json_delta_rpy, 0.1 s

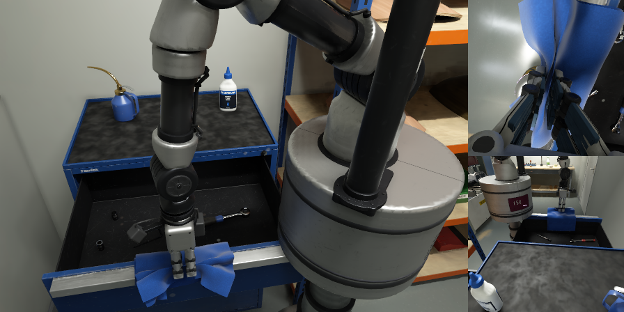R 256 311 201, 0 0 -100, 71 -71 0, 10. Camera -89 638 824, 46 -68 -58, -83 -56 1

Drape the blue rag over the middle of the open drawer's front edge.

{"arm": {"position": {"x": -0.1, "y": 0.3, "z": -1.9}, "grip": 0.05}}
